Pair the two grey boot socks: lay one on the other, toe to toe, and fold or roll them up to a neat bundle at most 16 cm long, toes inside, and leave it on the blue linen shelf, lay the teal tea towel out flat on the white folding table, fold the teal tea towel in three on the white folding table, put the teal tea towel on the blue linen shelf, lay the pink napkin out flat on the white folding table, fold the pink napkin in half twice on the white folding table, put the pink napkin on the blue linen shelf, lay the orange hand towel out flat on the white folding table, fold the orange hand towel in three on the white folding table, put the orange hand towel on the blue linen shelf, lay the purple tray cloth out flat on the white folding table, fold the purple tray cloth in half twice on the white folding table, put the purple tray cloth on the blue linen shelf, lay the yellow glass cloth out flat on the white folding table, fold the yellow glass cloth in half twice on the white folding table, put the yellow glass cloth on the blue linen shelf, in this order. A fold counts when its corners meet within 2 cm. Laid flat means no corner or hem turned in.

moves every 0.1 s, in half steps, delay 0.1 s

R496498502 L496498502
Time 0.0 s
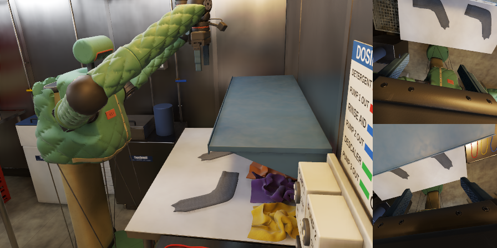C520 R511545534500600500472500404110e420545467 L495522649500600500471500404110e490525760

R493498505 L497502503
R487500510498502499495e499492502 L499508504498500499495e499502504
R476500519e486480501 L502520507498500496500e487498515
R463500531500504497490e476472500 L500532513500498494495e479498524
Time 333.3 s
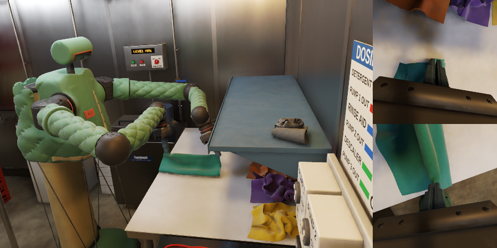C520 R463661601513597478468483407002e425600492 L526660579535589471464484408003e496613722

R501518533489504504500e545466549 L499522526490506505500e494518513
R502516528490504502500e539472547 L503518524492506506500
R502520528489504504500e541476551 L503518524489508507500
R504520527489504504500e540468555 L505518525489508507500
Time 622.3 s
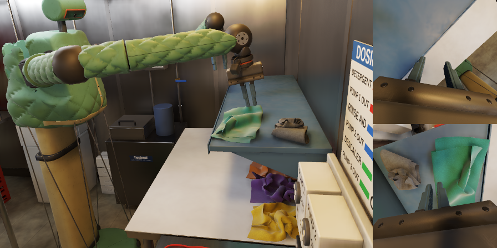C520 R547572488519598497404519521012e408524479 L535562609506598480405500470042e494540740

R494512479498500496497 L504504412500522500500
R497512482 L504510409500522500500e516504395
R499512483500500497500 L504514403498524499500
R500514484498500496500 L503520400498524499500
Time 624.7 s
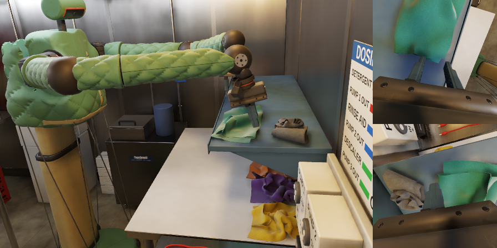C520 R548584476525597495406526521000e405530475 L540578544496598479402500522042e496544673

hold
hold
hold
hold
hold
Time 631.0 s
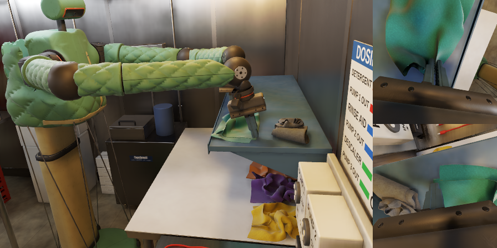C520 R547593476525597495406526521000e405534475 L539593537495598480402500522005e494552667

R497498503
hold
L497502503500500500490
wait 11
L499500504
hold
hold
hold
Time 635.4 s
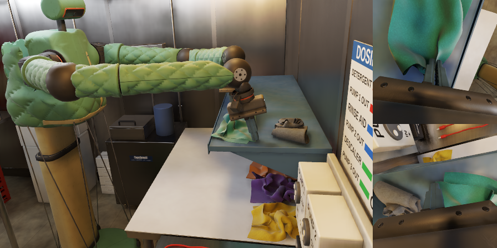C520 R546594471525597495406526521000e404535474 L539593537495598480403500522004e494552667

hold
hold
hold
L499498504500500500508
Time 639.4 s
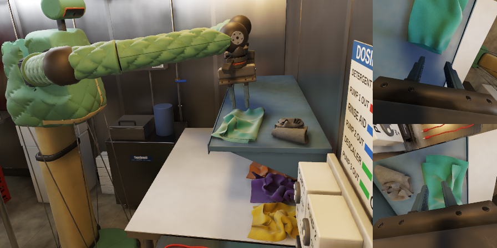C520 R537570482508600498403509521030e403523476 L547567544498600493402500522044e493534663

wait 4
L496498505500498500500
R496496505500500500505 L496498505500494500500
R493498505502500501500 L499500504497488500500
R489498504502500501503 L497500503497484500503
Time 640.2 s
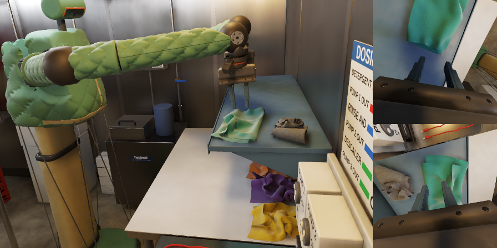C520 R537570482508600498403509521030e403523475 L546567545498600493402500520044e493534663

R488498505503500500500 L496502502497480500500
R488496505504500501500 L493502499497476500500
R485498505504500501500 L493504499497472500495
R485498505504500501504 L493502499497470500500
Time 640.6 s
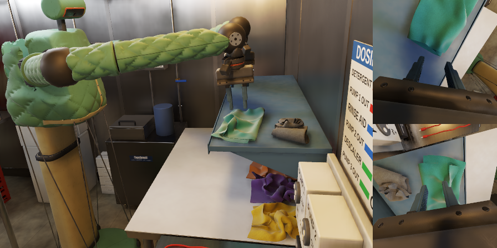C520 R535571483508600500403507521033e402524474 L546568544499600491400500505047e493536664

R485500505504500501500 L494502500497468500500e492506475
R486502507506500502500 L494504500497466497500
R486504507 L494506500497466497500
R486504507504500501503 L496508502497468500500
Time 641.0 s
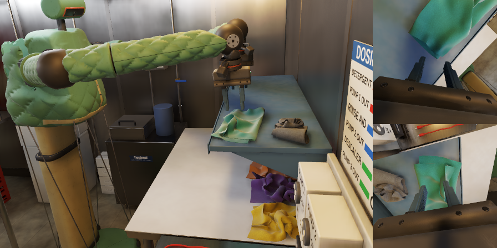C520 R532572483506600504403505522037e400524473 L545569543502599489402500481042e494536666

R486502507504500501500 L494506500497466500503
R488502505504500501500 L493506499496468499500
R488502505504500501500 L491506498497470497500e492508475
R488500505504500501500 L493506499497470497494
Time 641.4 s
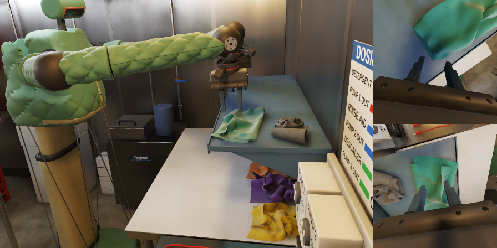C520 R530573484506600507402504522040e398526471 L545572543506599488410500457045e494539667

R488500505504500501500 L491504498497468497500
R488500508504500501505 L491504498496466499500
R488504508504500501500 L491508495497464500500
R489502507504500501503 L491508495498464499500e489506467
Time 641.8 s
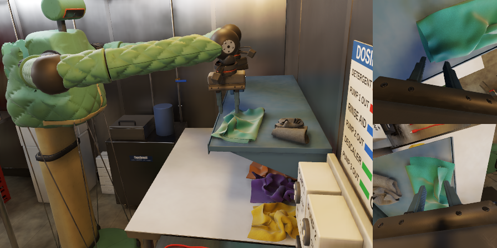C520 R527574484505599510402502522040e396528470 L543574541510599488423500437039e494539668

R489502507504500501500e518508510 L490508494498462496500
R488504508504500501500 L490508494497462497500
R488502508 L488508492497464497500
R486508507503500500500 L491514495500468497500
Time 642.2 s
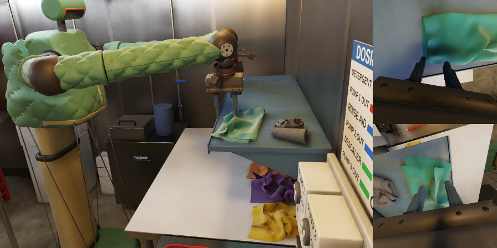C520 R525575485504599514402501522043e394528469 L542576539515598490444500417039e494539666

R490504505503500500500 L491510495500470497500
R493508505504500501500 L490510497498474499503
R494510508503500500504 L491514498498480499500
R494512508 L494514500498486499500
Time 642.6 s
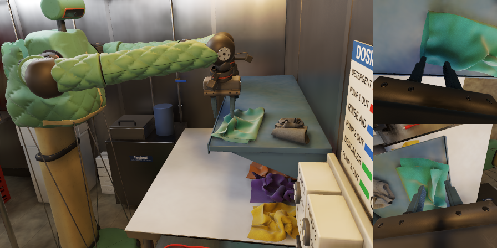C520 R523578485504599516402500522043e393530468 L540579537519598493464500407041e493540664

R494514508502500501500 L493516502498492499496
R495518506502500501497 L496518502498496499500
R495524503 L499524502
R495530503 L499528502
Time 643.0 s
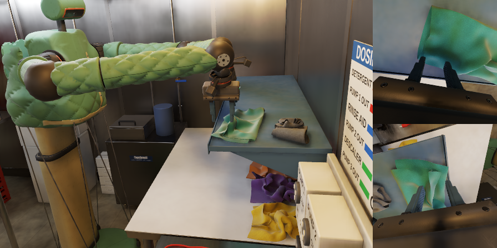C520 R523582486503598517402500522047e392532468 L540584537520598494471500404038e493543663

R497530503 L497526503
R499524504 L497518503
R499510504 L499506504
R499498504
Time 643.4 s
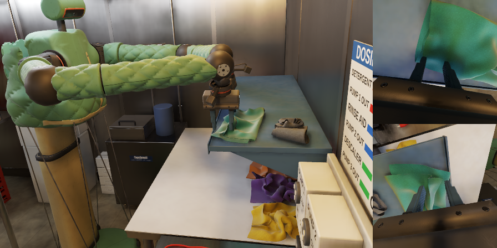C520 R522589486503598517402499522044e392535467 L540590537520598494471500404038e493547663

hold
hold
hold
hold
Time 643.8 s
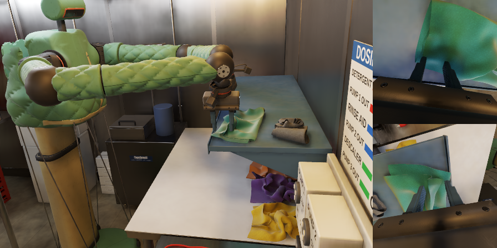C520 R522589486504598517402500522044e392535467 L540590537520598494471500404038e493547663

R499496504500500500495
R499498504 L497498503
hold
hold
R497496503498500499490
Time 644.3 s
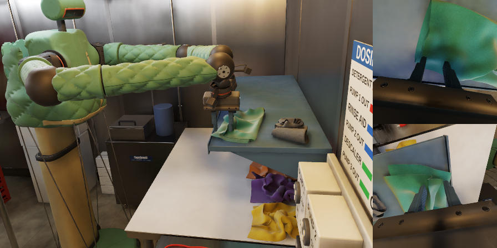C520 R523590486503598517402500522039e392535467 L540590537520598494471500404038e493547663

R496498505
R496500505
hold
R497496503500500500490
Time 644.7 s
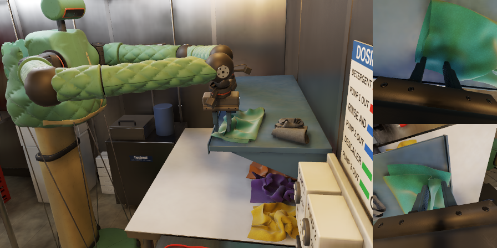C520 R522590486504598517402500522029e392535467 L540590537520598494471500404038e493547663

R497496503
R498496506500500500492
hold
R497496503
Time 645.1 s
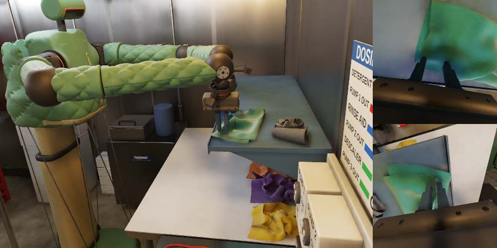C520 R522590486504598517402500522011e392535467 L540590537520598494471500404038e493547663

hold
R497496503500500500495
hold
R499496504500500500495
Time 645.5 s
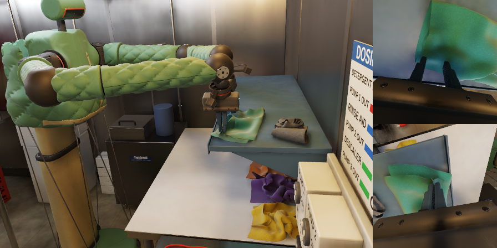C520 R522590486504598517402500522003e392535467 L540590537520598494471500404038e493547663

hold
hold
R497496503
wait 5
L497498503
L497500503
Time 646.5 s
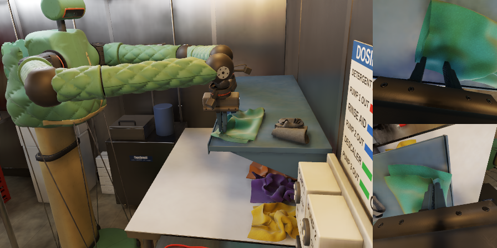C520 R522591486504598517402500522002e392535467 L540590537520598494471500404038e493547663

L499502502
hold
L499500504
L499502504
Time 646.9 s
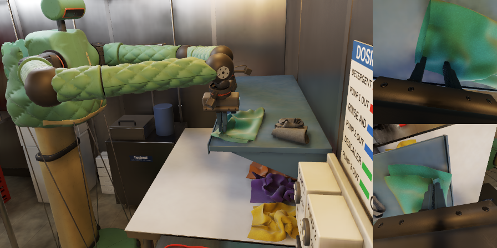C520 R522591486504598517402500522002e392535467 L540591537520598494471500404038e493547663

hold
L497500503500500500492
L499500504
hold
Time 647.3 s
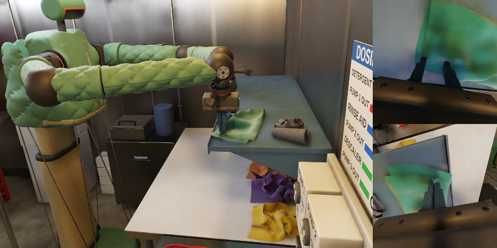C520 R522590486504598517402500522002e392535467 L540592537520598494471500404038e493548663

L499500502
L499500502500500500496
L497500503
L499500504
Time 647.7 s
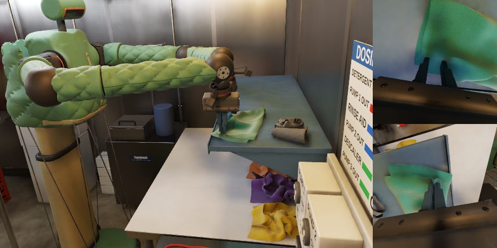C520 R522591486504598517402500522002e392535467 L540592536520598494471500404026e493548663

hold
L497500503500500500494
hold
hold
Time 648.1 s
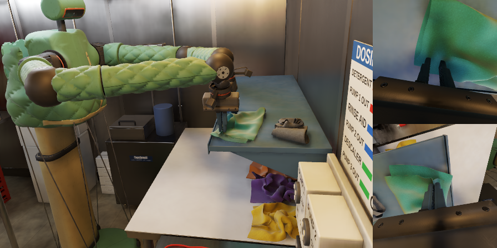C520 R522590486504598517402500522002e392535467 L540593537520598494471500404020e493548663

L499498504
L499500504500500500495
hold
hold
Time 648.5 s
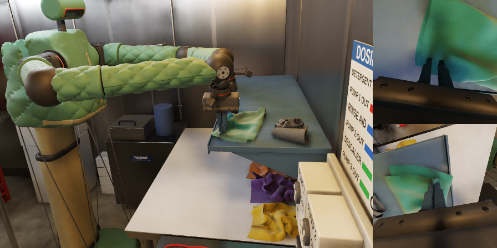C520 R522590486504598517402500522002e392535467 L540593537520598494471500404015e493548663

L499500502
L499500502500500500495
hold
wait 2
L499502504500500500496
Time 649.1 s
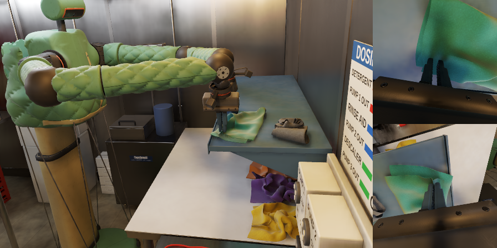C520 R522591486504598517402500522002e392535467 L540593536520598494471500404011e493548662

hold
L497500503500500500504
hold
L497500503498500499495
hold
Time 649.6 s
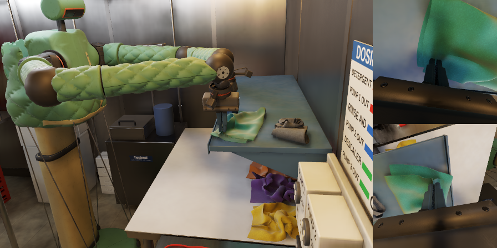C520 R522591486504598517402500522002e392535467 L540593537520598495471501404005e493548662

hold
hold
hold
L497502503
hold
L497500503
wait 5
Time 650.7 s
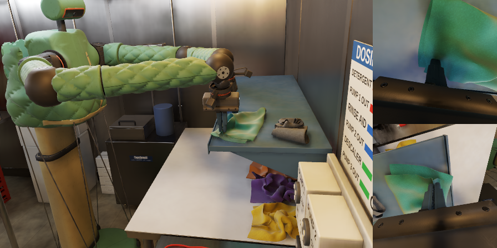C520 R522591486504598517402500522002e392535467 L540593536521598494471500404000e493548663

L498500506
L499500507
L501500511
L501500514
L501500514
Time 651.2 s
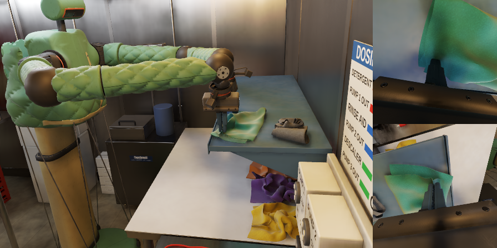C520 R522591486504598517402500522002e392535467 L541593538521598494471500404000e493549664

L500500516
L501500517
L503500518
L501500517
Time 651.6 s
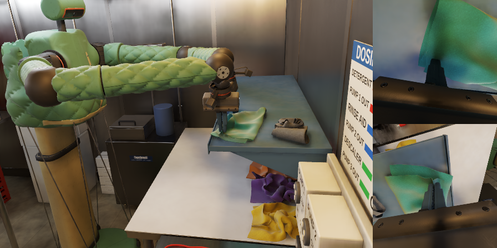C520 R522590486504598517402500522002e392535467 L541593540521598494471500404000e494549666

L503500515
L501500514
L500500513
L499500510
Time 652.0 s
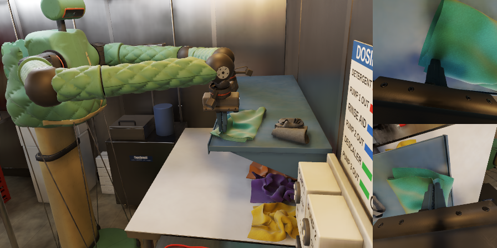C520 R522590486504598517402500522002e392535467 L542593542521598494471500404000e494549668

L501500508
hold
hold
hold
L497494503500500500514
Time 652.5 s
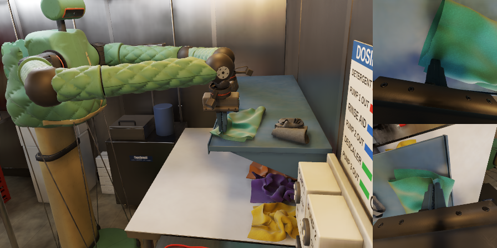C520 R522590486504598517402500522002e392535467 L543593543521598494471500404000e495550669

L497490503500500500511
L499482502
L499476502500500500520
L496474502
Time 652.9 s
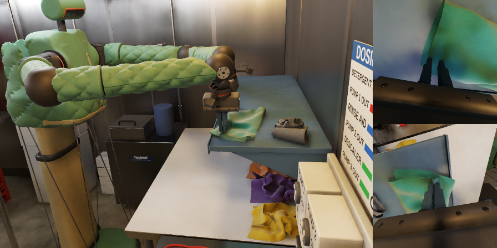C520 R523591486504598517402500522002e392535467 L543591543520598494471500404014e495549669

L495480503500500500516
L495484503
L495490503500500500527
L494492500
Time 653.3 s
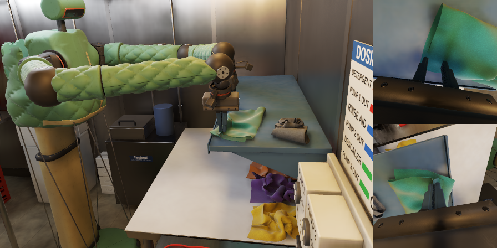C520 R522590486504598517402500522002e392535467 L542588543520598494471500404040e495547669

L493494499500500500505
L494494500
L496494502
L496494502
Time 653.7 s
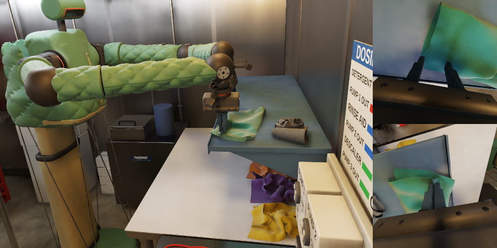C520 R522591486504598517402500522002e392535467 L542587542520598494471501404046e494547668

hold
hold
hold
L494496500
L491498495499498502500
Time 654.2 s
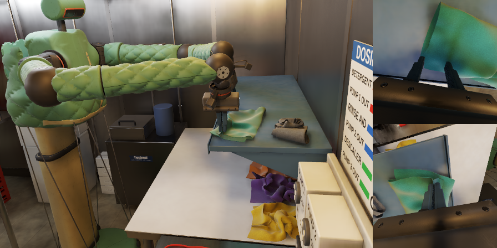C520 R522590486504598517402500522002e392535467 L541587542520598494471500404046e494547668

L489498488499496502500
L487498484498494499500
L489498485
L492500494500498500500
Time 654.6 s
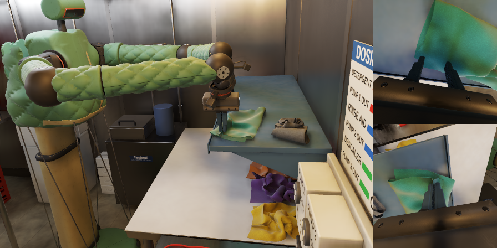C520 R522591486504598517402500522002e392535467 L539587539521598494474500403046e494547665

L496504499499498502500
L499508502
L499512504
L497510503
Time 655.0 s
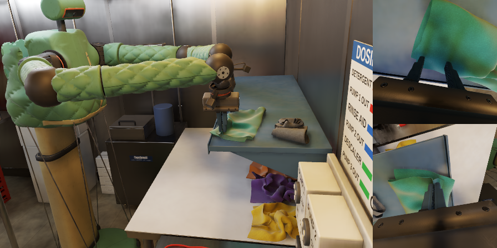C520 R522591487504598517402500522002e392535467 L539589538520598494475499403046e493548664

L497504503
hold
hold
hold
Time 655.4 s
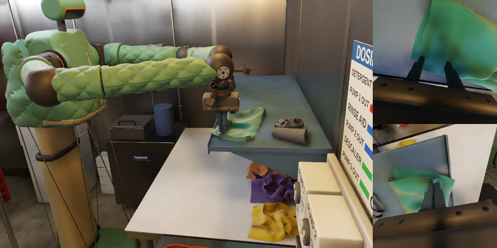C520 R522591486504598517402500522002e392535467 L539591538520598494475499403046e493549664

hold
L497498503
L499502504
L500504503
L500502503
L497502503
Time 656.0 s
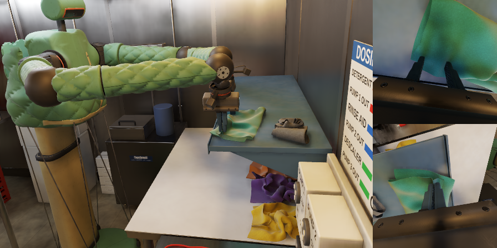C520 R522591486504598517402500522002e392535467 L539592538520598494475499403046e493550664

L497504503
L499504502
L500502503500500500497
L499502504500500500490
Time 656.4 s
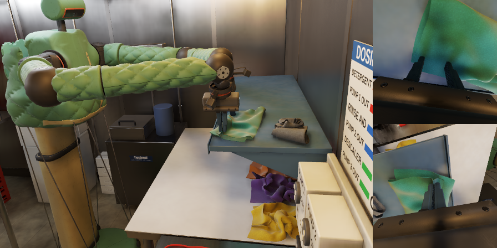C520 R522591486504598517402500522002e392535467 L539593537520598494475499403046e493550664

L499504504
L499504502500500500503
hold
L497504503500500500497
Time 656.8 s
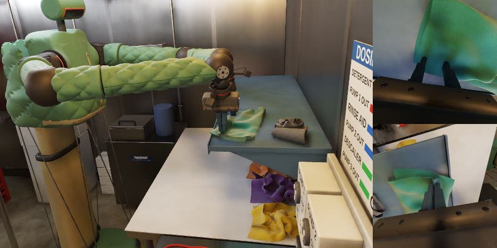C520 R522590487504598517402500522002e392535467 L540593538520598494475500403036e493550663

hold
hold
hold
L499502502498500499492
